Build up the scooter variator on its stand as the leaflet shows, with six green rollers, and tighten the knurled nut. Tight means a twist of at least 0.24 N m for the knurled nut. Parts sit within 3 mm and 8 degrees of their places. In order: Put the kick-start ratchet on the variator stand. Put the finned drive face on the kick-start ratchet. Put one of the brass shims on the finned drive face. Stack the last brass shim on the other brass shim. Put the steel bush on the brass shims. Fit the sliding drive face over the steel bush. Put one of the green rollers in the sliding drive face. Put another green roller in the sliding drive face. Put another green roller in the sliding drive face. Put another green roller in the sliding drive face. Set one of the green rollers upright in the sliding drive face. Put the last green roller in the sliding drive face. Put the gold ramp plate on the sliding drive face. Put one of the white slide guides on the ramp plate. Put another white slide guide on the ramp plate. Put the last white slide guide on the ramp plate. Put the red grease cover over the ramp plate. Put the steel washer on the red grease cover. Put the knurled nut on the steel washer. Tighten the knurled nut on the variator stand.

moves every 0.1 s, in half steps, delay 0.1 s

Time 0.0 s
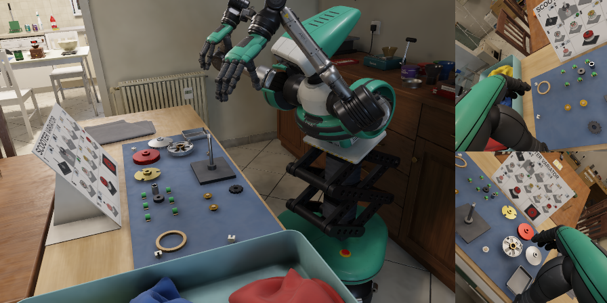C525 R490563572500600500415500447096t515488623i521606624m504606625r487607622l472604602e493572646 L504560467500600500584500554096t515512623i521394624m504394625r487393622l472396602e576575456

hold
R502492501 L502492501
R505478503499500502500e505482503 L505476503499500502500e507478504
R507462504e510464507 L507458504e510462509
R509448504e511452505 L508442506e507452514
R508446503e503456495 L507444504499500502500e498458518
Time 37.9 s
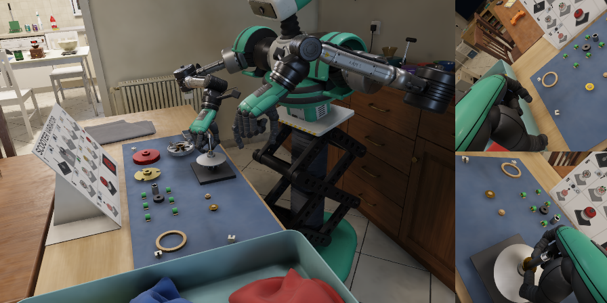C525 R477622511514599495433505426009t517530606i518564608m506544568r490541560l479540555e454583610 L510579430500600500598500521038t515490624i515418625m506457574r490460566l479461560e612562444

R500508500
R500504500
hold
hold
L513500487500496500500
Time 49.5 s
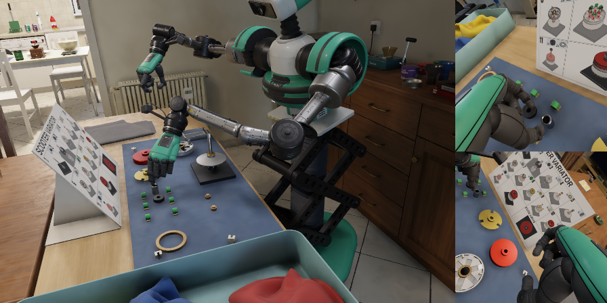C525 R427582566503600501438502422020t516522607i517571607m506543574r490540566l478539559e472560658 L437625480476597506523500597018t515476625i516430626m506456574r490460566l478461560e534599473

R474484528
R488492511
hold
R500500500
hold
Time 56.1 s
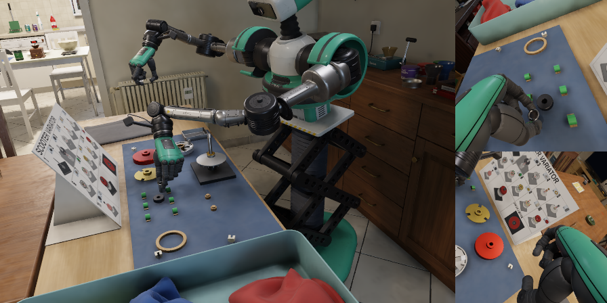C525 R420578573500600500439500421020t516522607i517571607m506543574r490540566l478539559e475559660 L442629479478597486447500585005t515467624i515438625m507456570r490460562l479460555e519582481

L545414533501532498500e525416427
L568416546501546498500m500500497r500499497l500500498e541420421
L580418556501556498500e549414427
L586420563502562497500m500500497l500499498e556394439
L584426561501562496500m500499498r499499499e556386456
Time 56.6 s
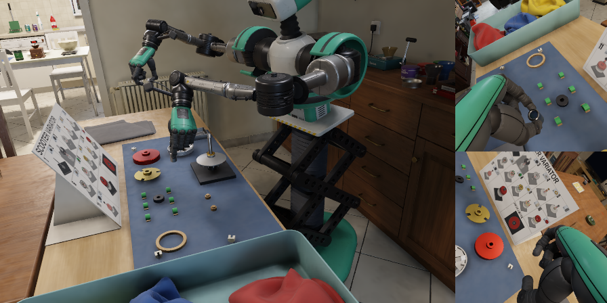C525 R420578573500600500439500421020t516522607i517571607m506543574r490540566l478539559e475559660 L454607489473596494478500597005t515467624i516438625m507456565r491459558l479460552e527562464

L572440554501554496500e552398473
L559464542502542497500e543422486
L535486526502526497500m500500499r500499499l500499500e528458490
L515502513501512498500
L504506505
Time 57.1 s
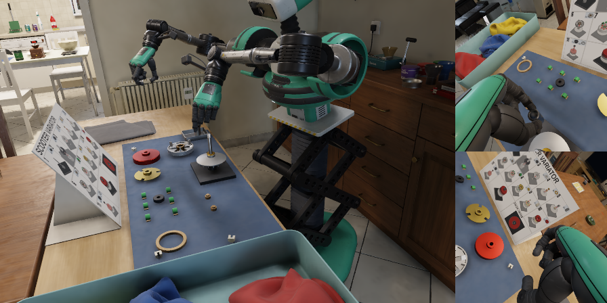C525 R420578573500600500439500421020t516522607i517571607m506543574r490540566l478539559e475560660 L471595501474596505520501598006t515467624i516438625m507455563r490458557l478459551e539539456

L502502501501502498500
hold
hold
L506500509
L514502519
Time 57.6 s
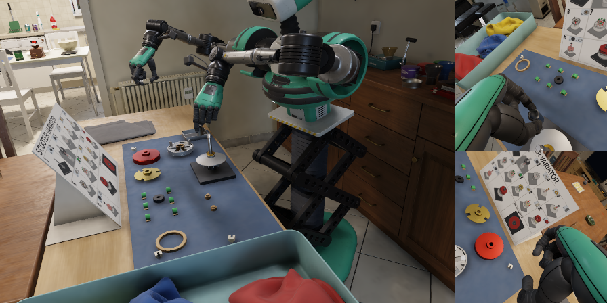C525 R420578573500600500439500421020t516522607i517571607m506543574r490540566l478539559e475559660 L472595502475597506522500598006t515467624i516438625m507455563r490458556l478458551e539540456

L525502531498500499500
L530502537e485478519
L525506531498500499500e488476521
L518508520e494478516
L509512508
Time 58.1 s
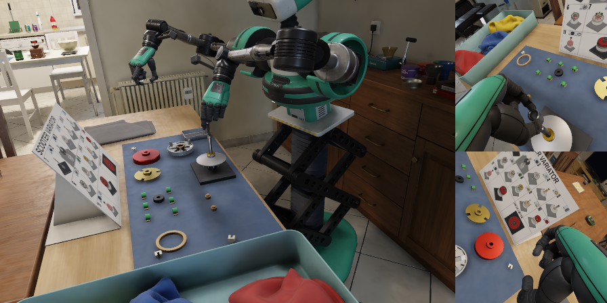C525 R420578573500600500439500421020t516522607i517571607m506543574r490540566l478539559e475559660 L477596509475597505522501598006t515467624i516438625m507455563r490458556l478458551e536537459

L503516502
L500520500
L500524500
L502532501
L502542501
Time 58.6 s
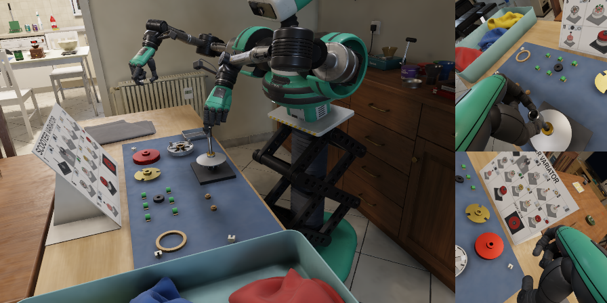C525 R420578573500600500439500421020t516522607i517571607m506543574r490540566l478539559e475559660 L478601510476597505522501598006t515467624i516438625m507455563r490458556l478458551e535537460

L500548500
L500548500
L501538498e490512508
L503528499
L502516501
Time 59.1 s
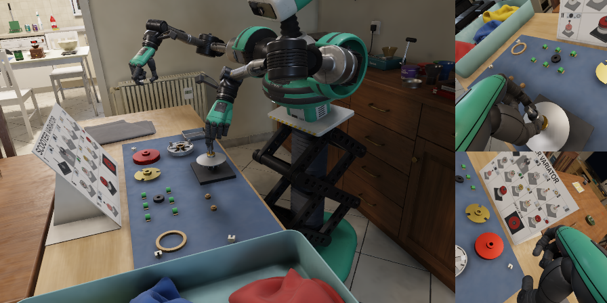C525 R420578573500600500439500421020t516522607i517571607m506543574r490540566l478539559e475559660 L478613510476597505522501598006t515467624i516438625m507455563r490458556l478458551e532543461

L502510501
hold
hold
hold
Rt500500501i499502502
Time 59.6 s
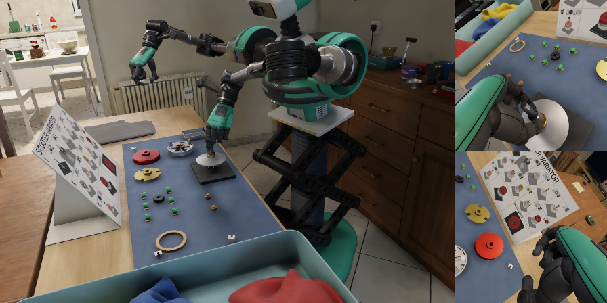C525 R420578573500600500439500421020t516522607i517571607m506543574r490540566l478539559e475559660 L478616510476597505522501598005t515467624i516438625m507455563r490458556l478458551e532544461

Rt501495508i498508510
Rt503483516i498521516
Rt499472515i499527513
Rt500473508i501520506 Lt503489497r500499499
Rt498483500i501510500
Rt498493499i501505499
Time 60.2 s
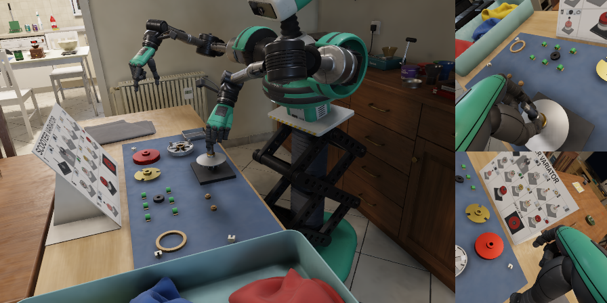C525 R420578573500600500439500421062t517495624i515601625m506543574r490540566l478539559e475559660 L478616510476597505522501598005t515467624i516438625m507455563r490457556l478458551e532544461

hold
Ri500504499
hold
Rt500507501i500497501 Lt501492498i501508498
R505508496t500513501i500492501 L500498500t500497499i500503499
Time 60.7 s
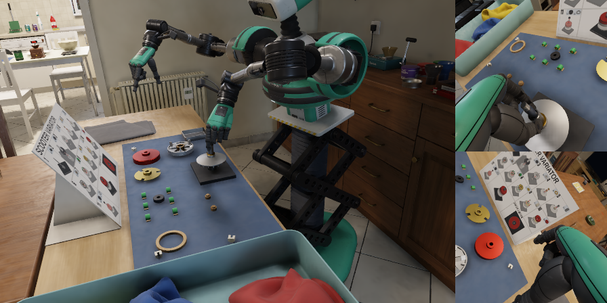C525 R420578573500600500439500421071t515488623i515605624m506543574r490540566l478539559e475559660 L478616510476597505522501598006t516467624i516438625m507455563r490457556l478458551e532544461

R510518492498498499500t500515501i500487502 Lt500501500i500499500
R519534486498494496500t500513500i500486500 L500498500t500501500i500499500
R527548482496492495500t500512500i500488500 L500496500t500502500i500498500
R531558480496492495500t500514500i500489500 Lt500502500i500498500
R532560478496492495500t500507500i500488500 L500494500t500506500i500495500m500500502r500501501l500501501
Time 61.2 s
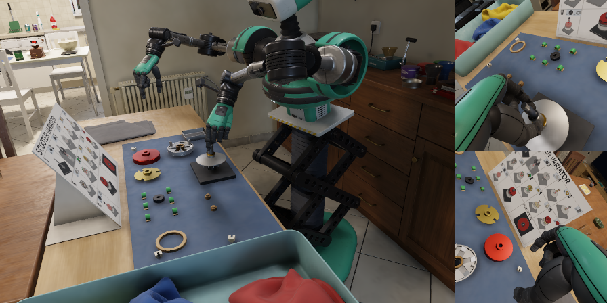C525 R424587570503600498442500418040t515510624i516586625m506543574r490540566l478539559e476559661 L478615510476597505522501598009t516470624i516436625m507455563r490457556l478458551e532543461

R533560476496490495500t500504500i500495500 L500488500t500507500i500494500m500501506r500501502l500500503
R532562478496490495500t500502500i500495500 L501478498r500502506l500501503
R530562477496492495500 L503458495498502499500m499500506r500501504l501503504
R531560475496492495500t500499500 L506438487499506497500t499502500i499499500m499500506r500501507l501502505
R533560476496490495500t500505499i500494499m500500499r500500499l501501499 L515432460499516497500r500501505
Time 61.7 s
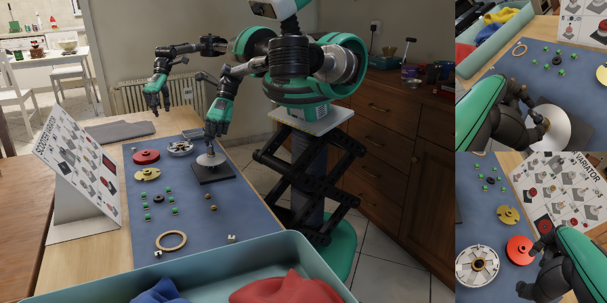C525 R433603563507600496449500414028t515517624i516576626m506543574r490540566l478539559e478560662 L479608509476597504523501597019t516477624i516429625m506456570r490459561l478461555e533541460

R533560476496490495500t500501500i500499500m500501500r500499500l501500500 L526434429499528494500r500501503l500499503e602472438
R534560475497492493500t500505499i500495499m500500499r500500499 L538446400498540492500m500500502r500500501l500500502e644488423
R534560475497492493500t500499500i500502500m500500501r500500501l500500501 L545458383497548491500r500500501e674510424
R532560478496492495500 L549466374494552491500e686534442
R528554480498492496500 L549464374494552491500e682550466
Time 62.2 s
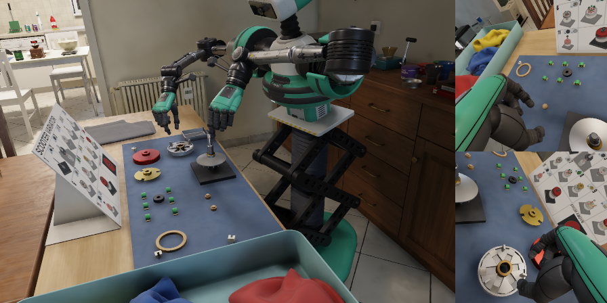C525 R441619557513599494456500410024t515520624i516573625m506543574r490540566l479539559e476564660 L488594486485598509553501585020t515478624i515429625m506457574r490460566l479461560e564537444

R520540485498494496500 L549466377494550491500e665560488
R514526490499496497500 L548466375491550492500e638558506
R506512494 L549466374490552493500e616554518
L551466375489552495500e589544522
L547466380489550495500
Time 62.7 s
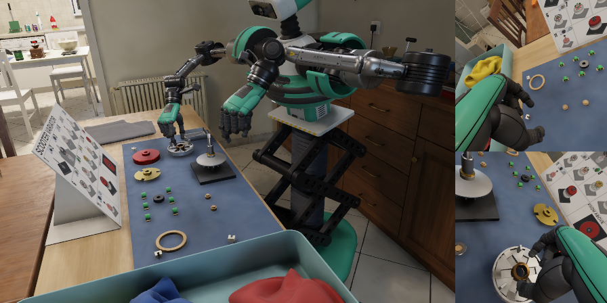C525 R445627554516598493460500408026t515518624i516575625m506543575r490540567l479539560e474567658 L501585453496600507586500552020t515478624i515429625m506457574r490460566l479461560e604552442

L543470389491546496500
L533478416492536497500
L522486445494524498500
L511492473496512499500
hold
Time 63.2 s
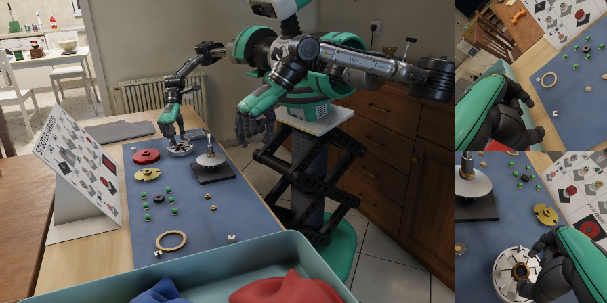C525 R445627554516598494460500408026t515518624i516575625m506543575r490540567l479539560e474567658 L510579430500600501598500522020t515478624i515429625m506457574r490460566l479461560e613557445

hold
hold
R502506501
R503514499
R504522501
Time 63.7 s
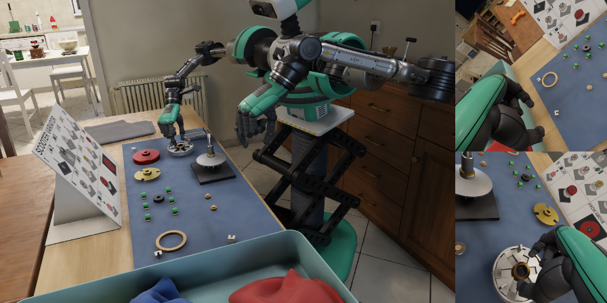C525 R446628554516599494460501408026t515518624i516575625m506543575r490540567l479539560e474567658 L510579430499600500598501521020t515478624i515429625m506457574r490460566l479461560e614557445

R504524501
R502518501499498502500
R500512500
hold
hold
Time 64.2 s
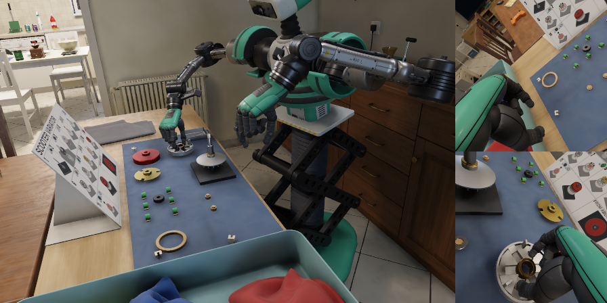C525 R446633554515599493461500408026t515518624i516575625m506543575r490540567l479539560e473569658 L510579430499600500598500521020t515478624i515429625m506457574r490460566l479461560e614557445

hold
R501500498t500505500i500496500
Rt500511500i500490500
Rt500511500i500489500
Rt500501500i500498500m500500499r500500499
R500498500t500505499i500496499m500500498r500500498l500500498
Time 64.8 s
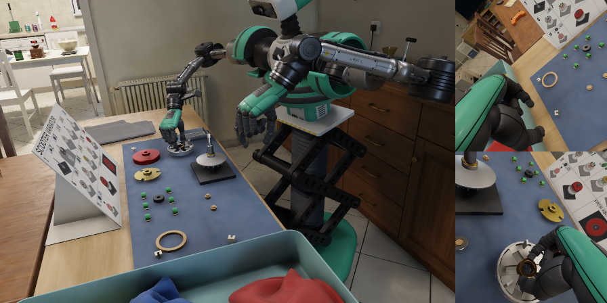C525 R446633554516599493461500408015t515525624i515567626m506543574r490540566l479539560e473569658 L510579430499600500598500521020t515478624i515429625m506457574r490460566l479461560e614557445

R500496500t501511497i501490497m500500497r500500497l501500497
R500490500t501513496i501488496m500500497r500500497
R501480498t501515496i502486496m500500497r500500497l501501497
R508460488500504500500i502486496m500500497r500500497
R518442476500508500500m500500497r500500497l500500498
R535426456500514500500m500500497r500500497l500500498
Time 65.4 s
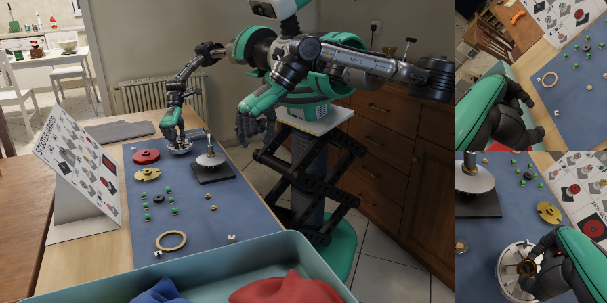C525 R447629553516599493460500408013t515527624i515566625m507544570r490540562l479540555e473568658 L510579430500600500598500521020t515478624i515429625m506457574r490460566l479461560e614557445

R550418437500520500500m500500497l500500498
R558414425500524500500m500500497r500501497l500501498e453518444
R561414420500526500500
R560416422501526498500m500500497l500501498
R555422429498524499500m500501498r500501499
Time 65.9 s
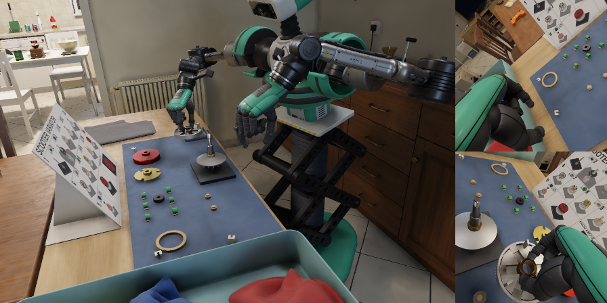C525 R459609537514599491444500417013t515527624i515566625m507544565r490541558l479541552e464572646 L510579430500600500598500521020t515478624i515429625m506457574r490460566l479461560e613557445

R543442447500516500500
R529460464500510500500
R514480483500506500500r499501499l500501500
hold
hold
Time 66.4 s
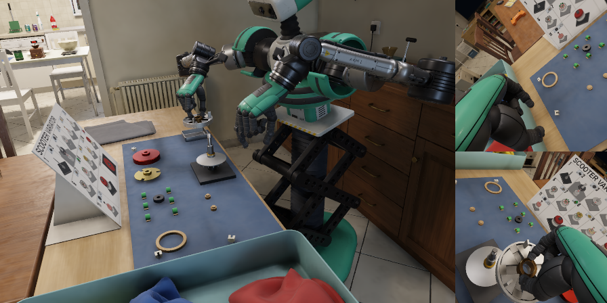C525 R469595524512599488433500426013t515527624i515566625m507545563r490542557l478541551e454573626 L510579430500600500598500521020t515478624i515429625m506457574r490460566l479461560e613557445

R506498492
R513498480500498500500
R526500462502498501500
R534502450503496502500
R535504449502496504500e489498430
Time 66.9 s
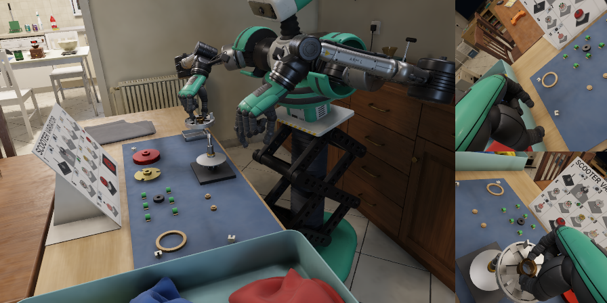C525 R471596520512599489433500426013t515527624i515566625m507545563r490542556l478542551e453574620 L510579430500600500598500521020t515478624i515429625m506457574r490460566l479461560e613557445

R529510457502498504500
R520520475 L502498501
R511532488
R504538498
R500536500
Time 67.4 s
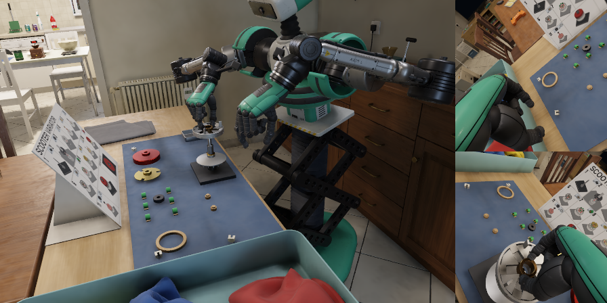C525 R478600510510599491434500424013t515527624i515566625m507545563r490542556l478542551e452576608 L510579430500600500598500521020t515478624i515429625m506457574r490460566l479461560e614557445

R500526500
R502516501
R502506501
hold
hold
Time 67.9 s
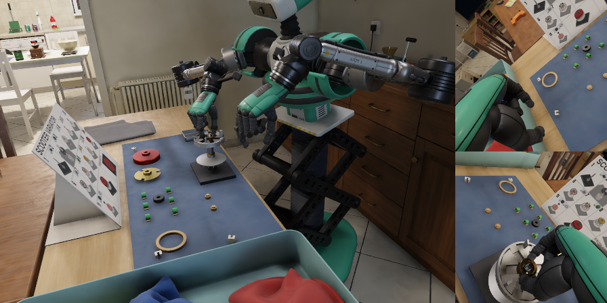C525 R478607510510599491434500424013t515527624i515566625m507545563r490542556l478542551e453579609 L510579430500600500598500521020t515478624i515429625m506457574r490460566l479461560e614557445

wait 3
R502496501
hold
hold
R500498500
hold
hold
R500500500498500499500
R500504500
R499508502
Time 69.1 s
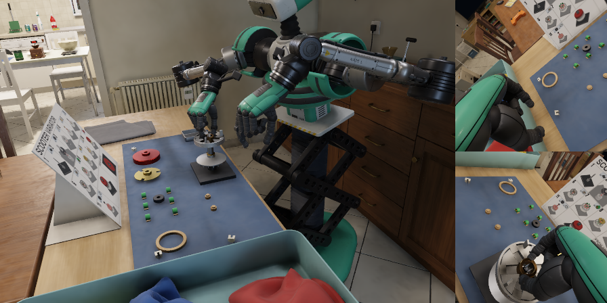C525 R478607510511599490434500424013t515527624i515566625m507545563r490542556l478542551e453579609 L510579430500600500598500521020t515478624i515429625m506457574r490460566l479461560e614557445

R499510502
R500508500
R502508501
R502510501
R500510500
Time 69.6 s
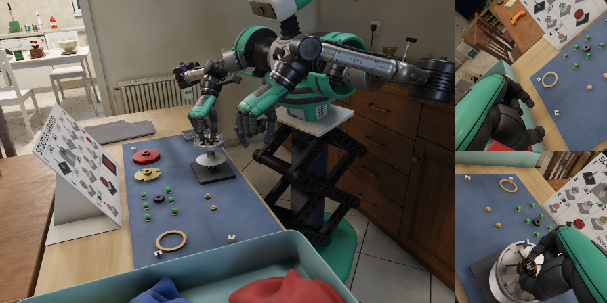C525 R478610510511599490434500424013t515527624i515566625m507545563r490542556l478542551e453580610 L510579430500600500598500521020t515478624i515429625m506457574r490460566l479461560e614557445

R500510500
R500510500
R502510501
R501508503
R499508502
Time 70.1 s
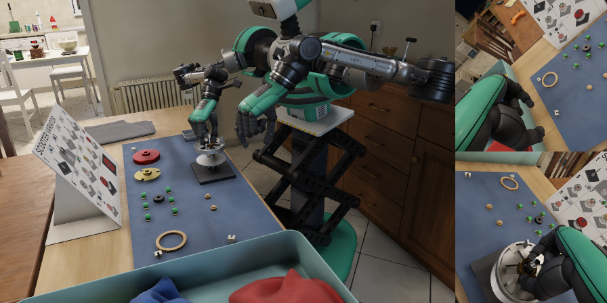C525 R478613510511599490434500424013t515527624i515566625m507545563r490542556l478542551e454582610 L510579430500600500598500521020t515478624i515429625m506457574r490460566l479461560e614557445

R500510500
R500510500
hold
hold
hold
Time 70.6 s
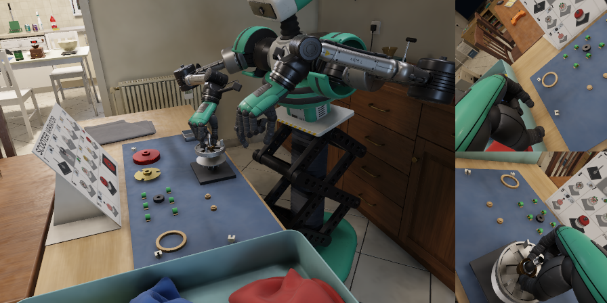C525 R477616510511599490434500424013t515527624i515566625m507545563r490542556l478542551e454583611 L510579430500600500598500521020t515478624i515429625m506457574r490460566l479461560e614557445

Rt500507498i501493498
Rt500499500i500499500
R502496501i500501500
Rt500499500i500502500
R500496500t500499500i500502500
R500494500t500497500i500502500
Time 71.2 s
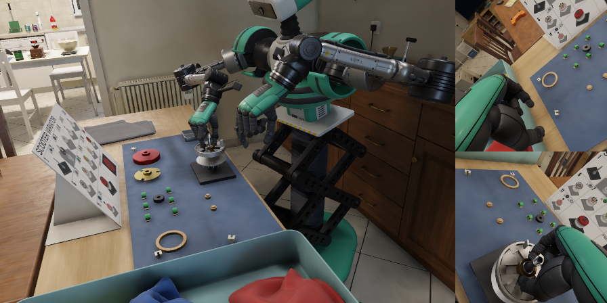C525 R478615510511599490434500424017t515525624i515569625m507545563r490542556l478542551e454583611 L510579430500600500598500521020t515478624i515429625m506457574r490460566l479461560e614557445

R500488500t500493500i500506500m500499504r500500503l501498502
R500478500i500506500m500500506r500499504l500499503
R497458498m500500506r501497504l501498506e492476490
R491440492501504498500i500502500m500500506r500499505l500499504e489466481
R474438475504514501500m500499505r500499504l500500502
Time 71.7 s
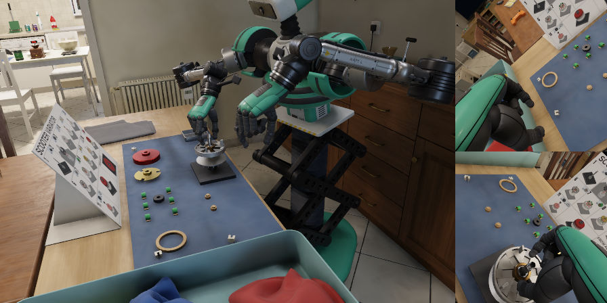C525 R477608510511599490434500425026t514518624i515575625m507544569r490540561l478540556e453581610 L510579430500600500598500521020t515478624i515429625m506457574r490460566l479461560e614557445

R454454457506526502500r500501503l500500502
R435500442509536504500r500500502
R425544432511540505500r500500502
R424576430511542505500l501500501
R427590434509540504500r500500501e521518425
